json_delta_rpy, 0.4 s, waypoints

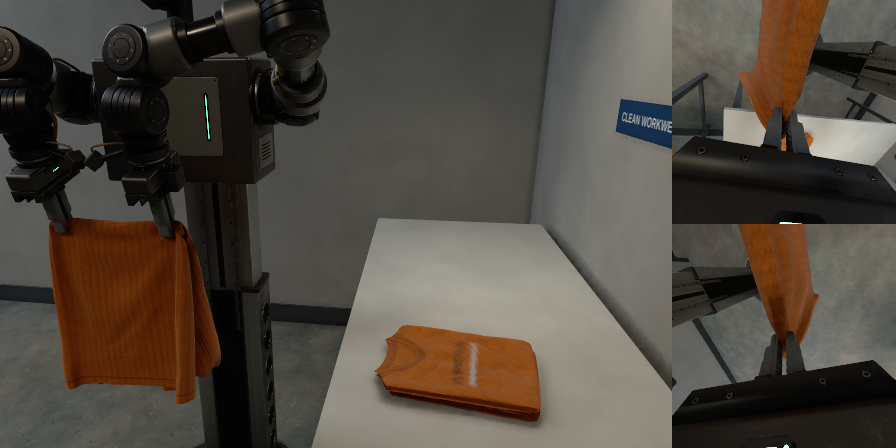R 404 -96 431, -26 0 -97, 97 0 -26, 7. L 404 98 431, -26 0 -97, -97 1 26, 8. Base. Camera 1161 496 684, -95 -13 -30, -13 99 -1

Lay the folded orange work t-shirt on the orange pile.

{"right": {"position": {"x": -0.8, "y": 0.5, "z": 0.5}, "rotation": {"roll": -0.1, "pitch": 0.0, "yaw": 0.0}}, "left": {"position": {"x": -1.0, "y": 1.3, "z": 0.8}, "rotation": {"roll": 0.1, "pitch": -0.1, "yaw": -0.1}}, "base": {"forward": 8.3, "left": 0.7, "turn_left": 10.6}}
